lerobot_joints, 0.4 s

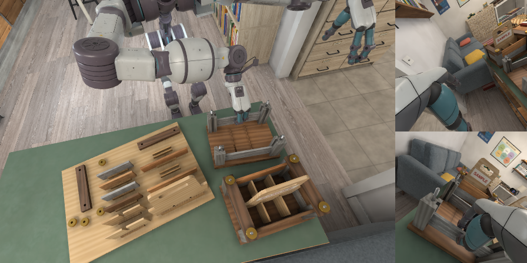R joints 138 14 -107 111 59 -88 111, 690 120 827, 3 -4 -100, 98 -18 4, 3, tips 21 47 153, 33 70 154, 9 70 155. L joints 84 71 -13 110 71 -94 23, 679 498 1047, 0 1 -100, -100 -1 0, 119, tips 21 14 152, 30 -130 154, 6 -130 154. Torso joints 275. Camera 1088 -155 1523, -49 11 -86, 34 94 -7
{"right_j1.pos": 138.2, "right_j2.pos": 14.2, "right_j3.pos": -106.6, "right_j4.pos": 111.4, "right_j5.pos": 59.0, "right_j6.pos": -87.7, "right_j7.pos": 110.6, "right_grip.pos": 2, "right_thumb_x.pos": 21.0, "right_thumb_y.pos": 46.9, "right_thumb_z.pos": 152.9, "right_index_x.pos": 33.2, "right_index_y.pos": 70.0, "right_index_z.pos": 154.1, "right_middle_x.pos": 9.0, "right_middle_y.pos": 69.9, "right_middle_z.pos": 154.5, "left_j1.pos": 83.5, "left_j2.pos": 71.1, "left_j3.pos": -12.7, "left_j4.pos": 110.4, "left_j5.pos": 71.3, "left_j6.pos": -94.5, "left_j7.pos": 23.4, "left_grip.pos": 100, "left_thumb_x.pos": 21.4, "left_thumb_y.pos": 13.5, "left_thumb_z.pos": 151.9, "left_index_x.pos": 29.9, "left_index_y.pos": -129.6, "left_index_z.pos": 153.6, "left_middle_x.pos": 5.8, "left_middle_y.pos": -130.1, "left_middle_z.pos": 154.5, "t1.pos": 275.3}

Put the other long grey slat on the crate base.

{"right_j1.pos": 136.7, "right_j2.pos": 13.9, "right_j3.pos": -107.9, "right_j4.pos": 111.3, "right_j5.pos": 57.1, "right_j6.pos": -87.1, "right_j7.pos": 111.7, "right_grip.pos": 0, "right_thumb_x.pos": 24.0, "right_thumb_y.pos": 79.1, "right_thumb_z.pos": 138.8, "right_index_x.pos": 30.3, "right_index_y.pos": 54.2, "right_index_z.pos": 147.7, "right_middle_x.pos": 7.1, "right_middle_y.pos": 54.3, "right_middle_z.pos": 145.9, "left_j1.pos": 83.8, "left_j2.pos": 71.5, "left_j3.pos": -13.4, "left_j4.pos": 110.3, "left_j5.pos": 71.6, "left_j6.pos": -94.0, "left_j7.pos": 23.5, "left_grip.pos": 100, "left_thumb_x.pos": 21.4, "left_thumb_y.pos": 13.5, "left_thumb_z.pos": 151.9, "left_index_x.pos": 29.9, "left_index_y.pos": -129.6, "left_index_z.pos": 153.6, "left_middle_x.pos": 5.8, "left_middle_y.pos": -130.1, "left_middle_z.pos": 154.5, "t1.pos": 275.2}
